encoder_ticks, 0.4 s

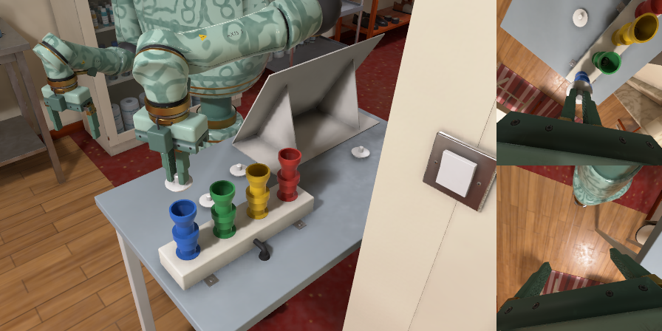R joints 2 -2 3 118 69 -160 67, 332 -250 84, 0 0 -100, 0 100 0, 110. L joints 84 26 -88 67 116 -103 71, 564 187 218, -1 0 -100, 3 100 0, 13. Torso joints 438. Base. Camera 1072 511 675, -75 -28 -60, -35 94 -1
2070,2026,2081,3395,2830,223,2811,110,3008,2346,1044,2808,3368,878,2858,13,438,0,0,2048

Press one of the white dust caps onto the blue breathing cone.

2070,2025,2081,3395,2831,223,2811,110,3000,2324,1055,2734,3355,885,2804,6,438,0,0,2048
